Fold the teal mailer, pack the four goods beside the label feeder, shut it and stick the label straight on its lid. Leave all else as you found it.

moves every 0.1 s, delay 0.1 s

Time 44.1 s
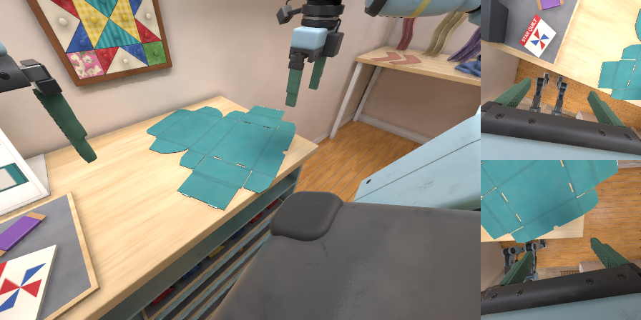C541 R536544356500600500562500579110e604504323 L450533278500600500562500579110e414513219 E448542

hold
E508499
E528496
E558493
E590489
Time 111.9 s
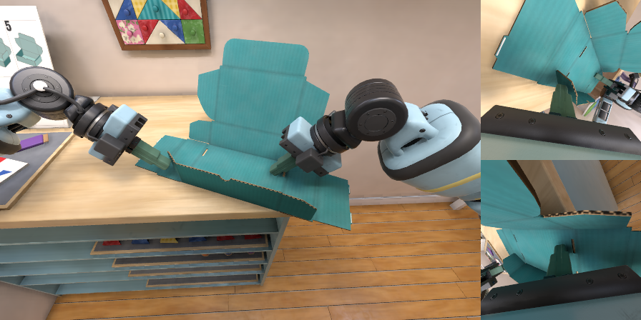C545 R519581322446582517579557477000e613567282 L462575321571570494570430512000e375537264 E497546

L516499515
L516499510e512495512
L517498503
L516497497
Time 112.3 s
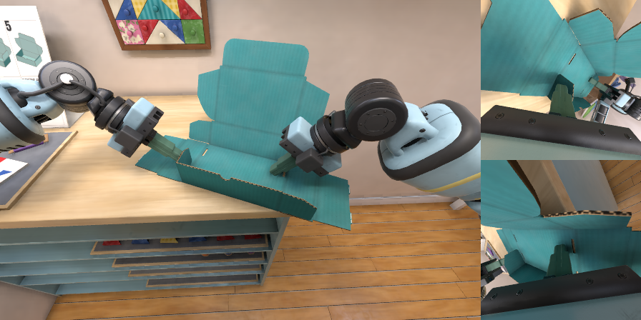C545 R519581322446582517579557477000e613567282 L469575326571570494570430512000e380537270 E497546

L514498493
L512498491
L511499491
L510499491
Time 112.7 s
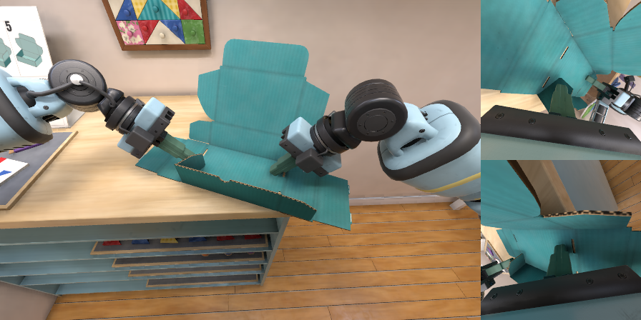C545 R519582322446582517579557477000e613567282 L475573323571570495570430512000e382535271 E497546

L509498492
L506499495
L502500499
hold
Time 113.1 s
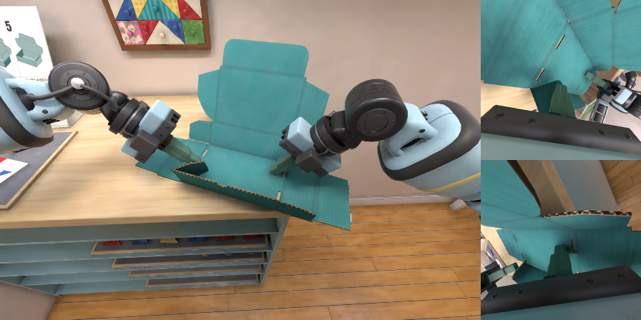C545 R519582322446582517579557477000e613567282 L478572319571570495570430512000e382534271 E497546

hold
L484505513499499500500
L468508525499499501500
L463505525e495502495
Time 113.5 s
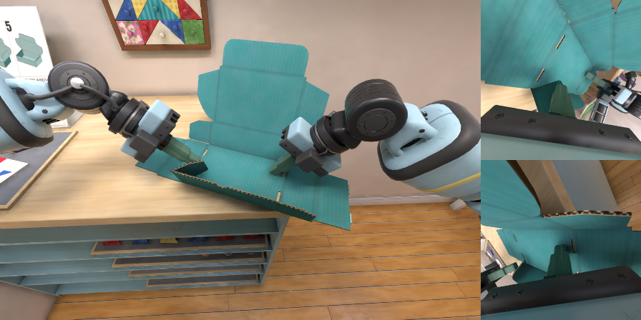C545 R519582322446582517579557477000e612567282 L476573321571570495570430512000e381535271 E497546

L469499521
L478498529
L486501541
L490502549
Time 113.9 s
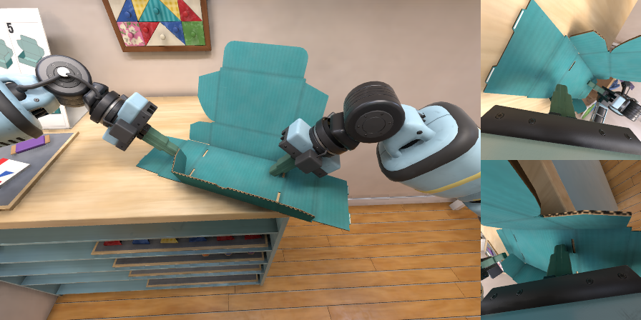C545 R519582322446582518579557477000e613567282 L463574332571571495571430513000e381537271 E497546

L492503547
L495502530
L499501511
hold
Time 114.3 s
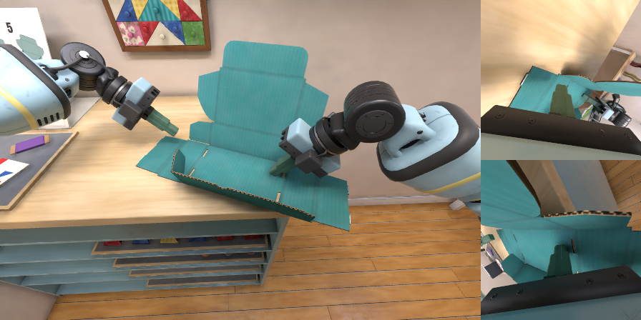C545 R519582322446582517579557477000e613567282 L459575349571571494571430513000e392539280 E497546

hold
L505504513
L510506525
L513508528
